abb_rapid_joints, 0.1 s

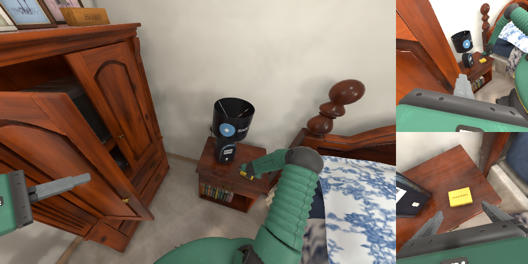R joints 56 54 22 110 57 -24 125, 453 -541 154, 30 -39 -87, -80 -60 0, 110. L joints 102 73 130 112 -21 65 113, 394 206 647, 44 -77 -47, -86 -20 -47, 0. Torso joints 597. Base. Camera 110 -28 991, 70 -26 -67, -35 -94 0
T_ROB_R: MoveAbsJ [56.0,54.1,21.7,110.3,57.3,-23.9,125.4], vmax, fine, tool0;
T_ROB_R: g_MoveTo 110.0;
T_ROB_L: MoveAbsJ [102.4,72.9,129.9,111.6,-20.9,65.4,112.7], vmax, fine, tool0;
T_ROB_L: g_MoveTo 0.0;
Set_torso [597.3];
Set_base [0.0,0.0,0.0];

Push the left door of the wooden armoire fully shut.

T_ROB_R: MoveAbsJ [55.7,53.2,21.6,111.2,58.3,-23.7,125.0], vmax, fine, tool0;
Set_base [-0.1,0.0,0.0];
